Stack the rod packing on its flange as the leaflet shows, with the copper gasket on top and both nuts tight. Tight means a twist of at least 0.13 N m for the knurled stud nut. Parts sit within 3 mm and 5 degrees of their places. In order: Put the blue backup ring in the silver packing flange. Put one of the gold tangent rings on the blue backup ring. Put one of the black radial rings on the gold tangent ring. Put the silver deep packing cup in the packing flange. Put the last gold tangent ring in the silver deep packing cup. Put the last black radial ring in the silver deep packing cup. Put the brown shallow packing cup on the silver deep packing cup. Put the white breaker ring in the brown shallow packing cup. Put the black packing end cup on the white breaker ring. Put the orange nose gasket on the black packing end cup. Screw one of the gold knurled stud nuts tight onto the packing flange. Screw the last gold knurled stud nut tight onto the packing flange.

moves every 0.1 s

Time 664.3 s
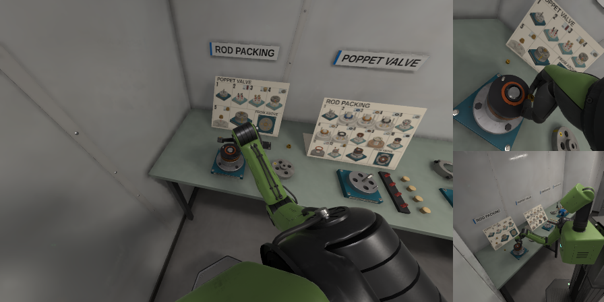C549 R514634369501600501511499599006t518531606i518560608m506544572r490540564e547628294 E474549

Rm500500497r500500497
Ri501496498m500500497r500500497
Rm500500497r500500497
Rm500500497
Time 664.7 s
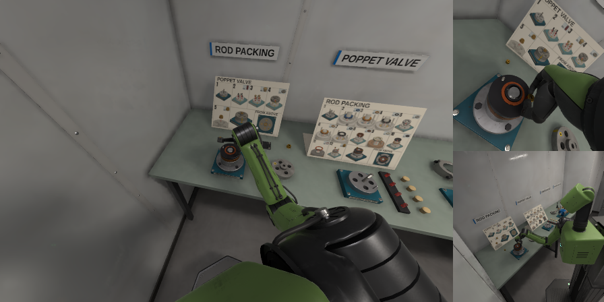C549 R514634369501600501511499599005t518532607i518560608m506544568r490540560e547628294 E474549

Rm500500497r500501498
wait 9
Rt501506498m500500501r500500501
Rt500499500i500504500m500500502r500500502
Rt499497500i501505500m500500503r500499503
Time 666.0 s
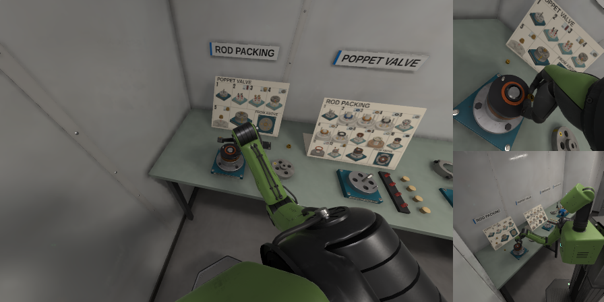C549 R514634369501600501511499599007t518531607i519562608m506544567r490541560e548628294 E474549

Rt496498500i504504500m500500503
Rt492500500i508500500m500500503r500500502
Rt490502500i510496500r500500502
Rt492503500m500500502
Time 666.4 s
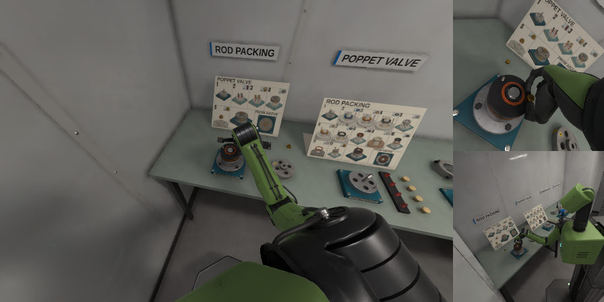C549 R514634369501600501511499599007t509530607i528562608m506544571r490540563e548628294 E474549

Rt497505499i501494499
Rt504509498i496491497r500500501
Rt507511497i494489496m500500501
Rt508509497i495493497r500500501
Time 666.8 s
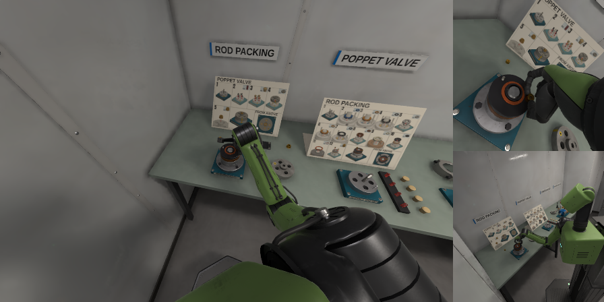C549 R514634369501600501511499599000t509534607i527555607m506544572r490540564e547628295 E474549

hold
Rt507508496r500500501
Rt508508496i496495497
Rt508508495
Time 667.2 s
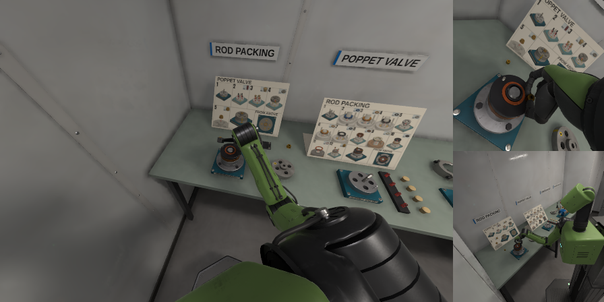C549 R513634369500600501510499599002t513533607i524556608m506544572r490540565e548628295 E474549

Rt508508495i496495496m500500501
Rt506508495i496494496
hold
Rt503507496
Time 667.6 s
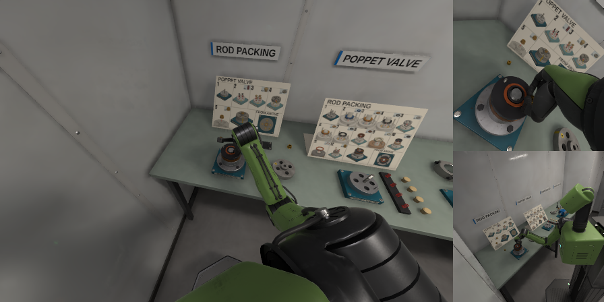C549 R514634369501600501510499599000t521538604i519555607m506544573r490540565e548628294 E474549

R505500499t499495502i498505501
R505499498t498492502i498509501
Rt498492502i498510502
Rt495496500i502506500
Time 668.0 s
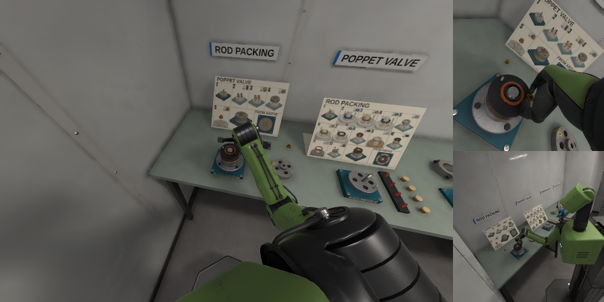C549 R514634370501600501511499599009t520530606i518564608m506544573r490540565e547628295 E474549

R499501500t492499500i507501500
Rt488501500i510497500
R498500500t489503500i509496500
Rt494504500i504495500
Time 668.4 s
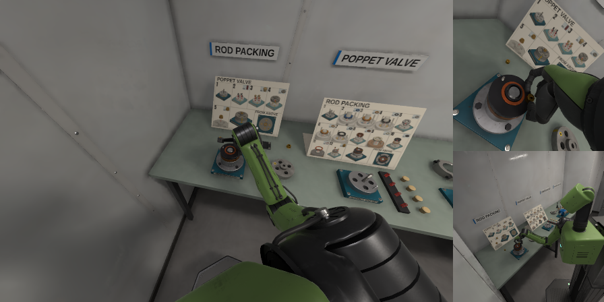C549 R514634369501600501511499599006t507531606i529561608m506544573r490540565e548628294 E474549

Rt502508499i499492498
Rt506511498i494490497
R500500500t508509497i494491496
Rt508508497
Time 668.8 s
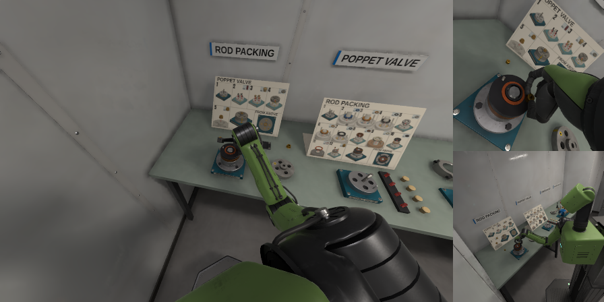C549 R514634369501600501511499599000t508534607i526556608m506544573r490540565e548628295 E474549

Ri497494496
Rt508508496
Rt509508495i496495496
Rt508508495i495495496
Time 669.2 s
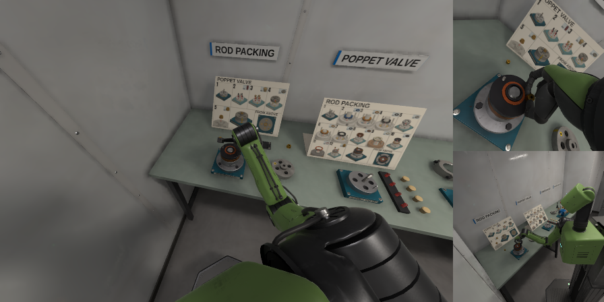C549 R513634369500600501510499599002t514534607i524557608m506544573r490540565e548628294 E474549

Rt508508495
Ri497494496
Rt503508496
Rt499496501i497504501
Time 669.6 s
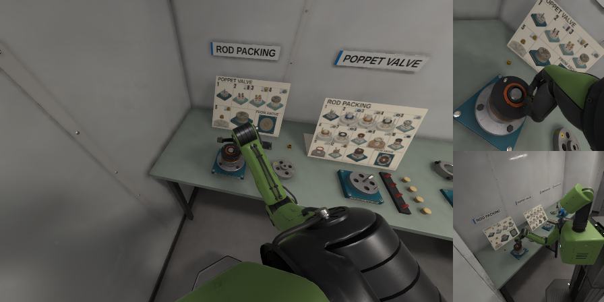C549 R514635369501600501510499599000t521537605i520555607m506544573r490540565e548628294 E474549

R505499499t499494501i498507501
Rt499493501i498509501
Rt497496500i500506500
R498501500t494499500i505502500
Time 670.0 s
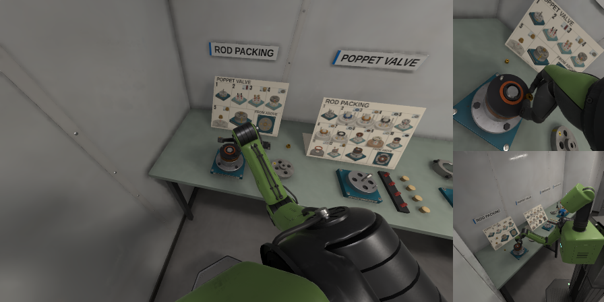C549 R514634370501600501511499599010t519529606i518565608m506544573r490540565e547628294 E474549

Rt489501500i509499500
Rt488502500i511496500
Rt492503500i506495500
Rt499506499i501493499
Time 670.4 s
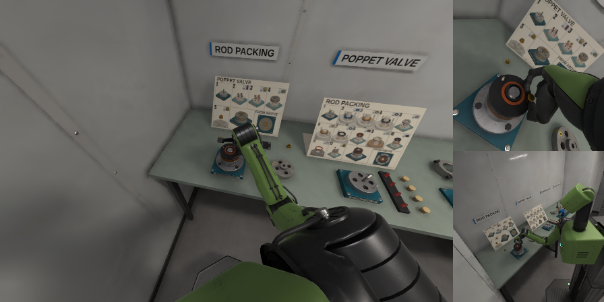C549 R514635369501600501511499599005t507532606i529560608m506544573r490540565e547628294 E474549

Rt505510498i495491497
Rt507511497i494490496
Rt508508498
Ri496494497
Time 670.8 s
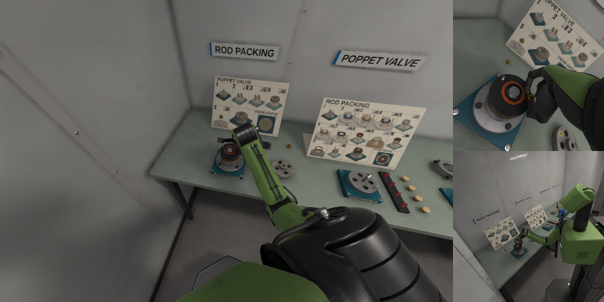C549 R514634369501600501511499599000t509534607i527555607m506544573r490540565e547628294 E474549

Rt508507496
Rt508508496i495495496
Rt508508495
Rt508508495i496494496
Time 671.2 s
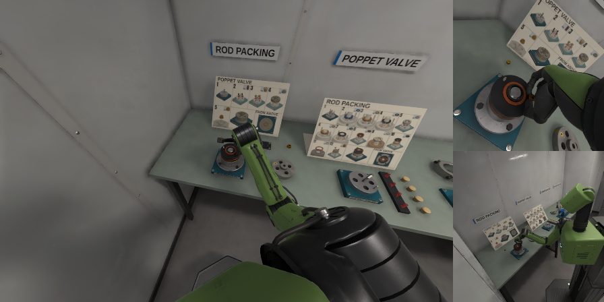C549 R514634369500600501510499599002t515533607i523557608m506544573r490540565e548628294 E474549

Ri497494496
R503500501t505509495
Rt502507496i499495497
R505499499t499494501i498506501
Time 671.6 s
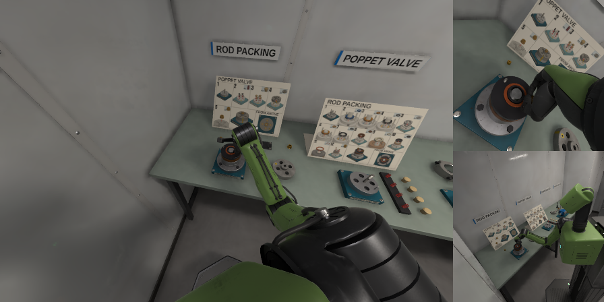C549 R514635369501600501510499599000t522538604i520555607m506544573r490540565e548628294 E474549

Rt498491502i498509501
Ri498509501
Rt494497500i503505500
R498501500t491500500i508500500
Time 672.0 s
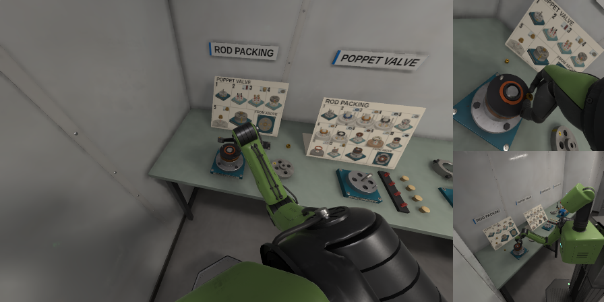C549 R514634370501600501511499599009t519530606i518565608m506544573r490540565e547628294 E474549

R497500500t488502500i511497500
Rt489503500i508496500
Rt496505500i503494500
R500500500t502508499i497492498
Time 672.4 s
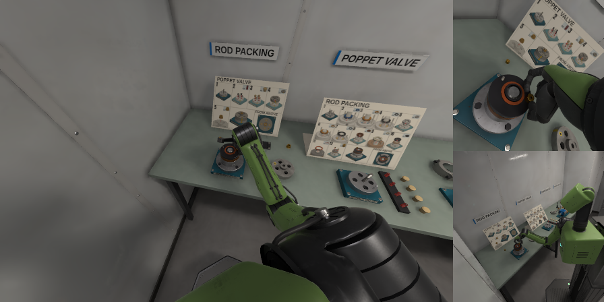C549 R514634369501600501511499599005t506532606i529560608m506544573r490540565e548628294 E474549

Rt507511497i494489496
Rt508509498
Rt508508497
Ri496494496
Rt508507496i495495496
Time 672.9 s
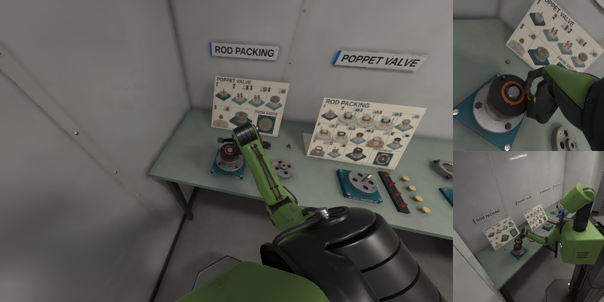C549 R514634369500600501511499599000t509534607i527555608m506544573r490540565e547628294 E474549

Rt509507496
Rt509508495i495495496
Rt507508495i496494496
hold
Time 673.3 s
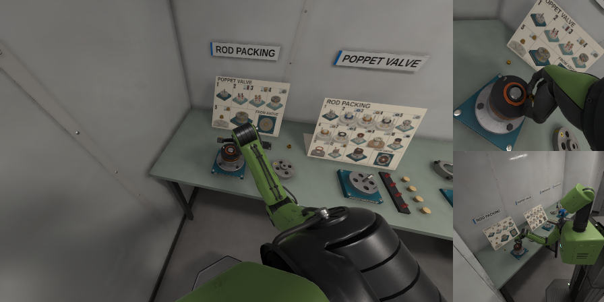C549 R513634369500600501510499599002t517534607i522557608m506544573r490540565e548628294 E474549

R504500501t504508496
Rt499495501i498504501
Rt499493501i498508501
Rt498492501i498509501
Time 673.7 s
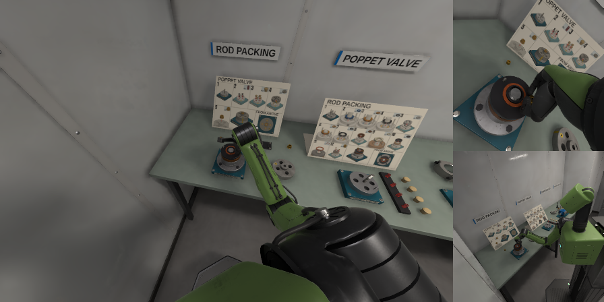C549 R514634370501600501511499599003t522533606i519559608m506544573r490540565e548628294 E474549

Rt496496500i501506500
R499501500t492499500i506502500
Rt489501500i510498500
R498500500t488503500i510496500
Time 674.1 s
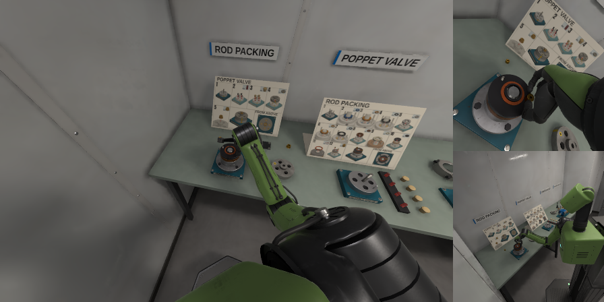C549 R514635369501600501511499599010t515529606i522565608m506544573r490540565e548628294 E474549

Rt493504500i505495500
Rt500507500i499493499
R500500500t506510498i495490497
R500500500t507511497i494490496
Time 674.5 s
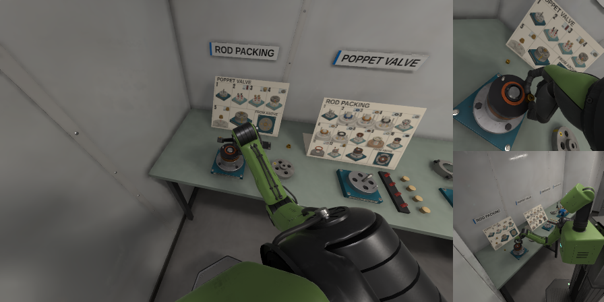C549 R513634369501600501511499599002t507533607i528557607m506544573r490540565e547628294 E474549

Rt508508497i496494497
hold
Rt508507496i496495496
Rt509508496i496495496
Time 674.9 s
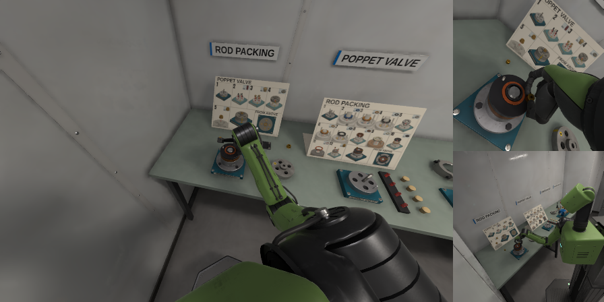C549 R514634369500600501511499599001t510534607i526556608m506544573r490540565e548628294 E474549

Ri495495496
Rt508508495
Ri497494496
Rt504508495i498494497
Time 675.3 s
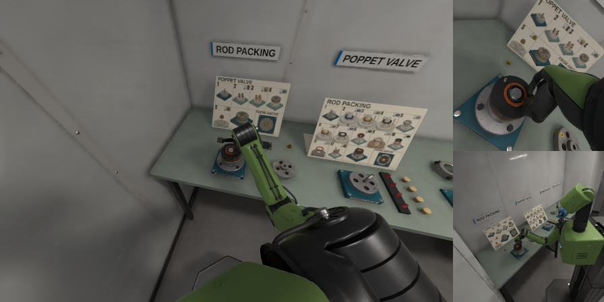C549 R514635369501600501510499599000t520535606i521556607m506544573r490540565e548628294 E474549

R504500500t502507497
R505499499t499494501i498507501
Rt498491502i498510501
Rt497491502
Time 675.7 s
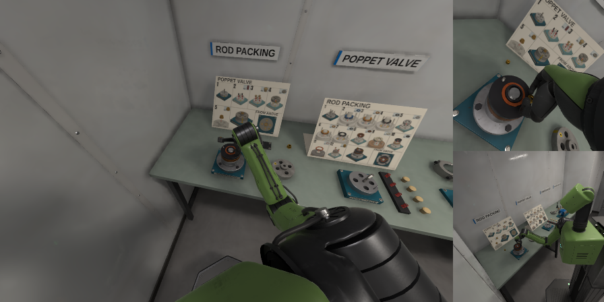C549 R514634370501600501511499599007t521531606i518562608m506544573r490540565e548628295 E474549

Rt493497501i504504501
R498501500t490500500i509500500
Rt488502500i511497500
R498500500t491503500i507496500
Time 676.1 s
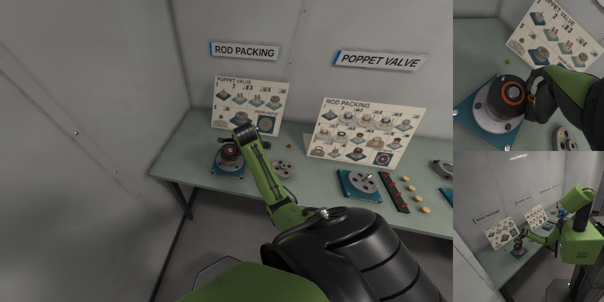C549 R514635369501600501511499599008t509530607i528563608m506544573r490540565e548628294 E474549

Rt497506499i501494499
Rt503509498i496491497
Rt507511497i494489496
R500500500t508509497i496493497
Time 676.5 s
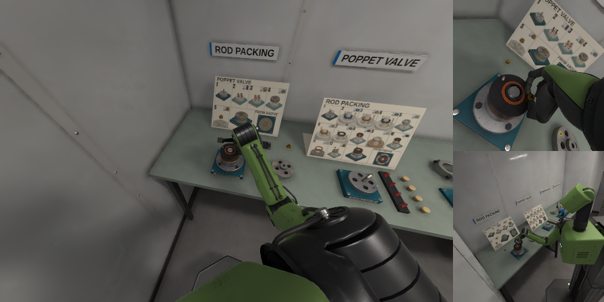C549 R513635369501600501511499599001t508534607i526555607m506544573r490540565e547628294 E474549

hold
Rt507508496i496494497
Rt508508496
Rt509508495i495495496
Rt509508495
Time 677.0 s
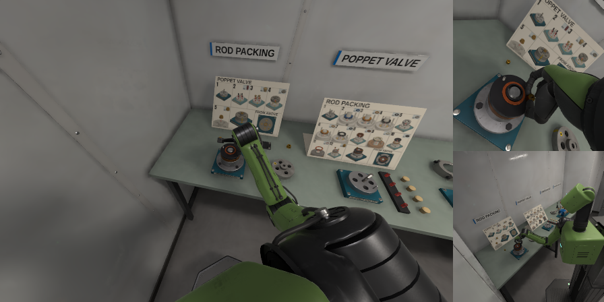C549 R513634369500600501510499599002t514534607i524557608m506544573r490540565e548628294 E474549

Rt507508495i496494496
hold
R504500500t503507496
Rt498495501i498505501
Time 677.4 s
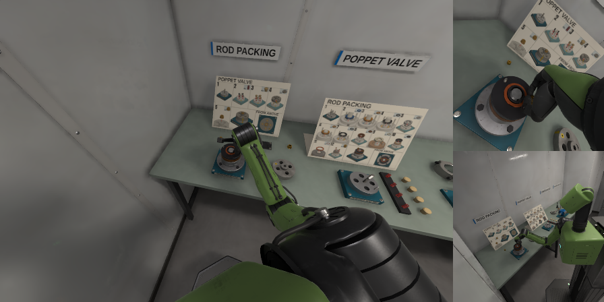C549 R514635369501600501510499599000t522538604i519555607m506544573r490540565e548628294 E474549

R505499498t498492502i498509501
Rt498492502i498509501
Rt495496501i502505501
R498501501t492499500i507501500
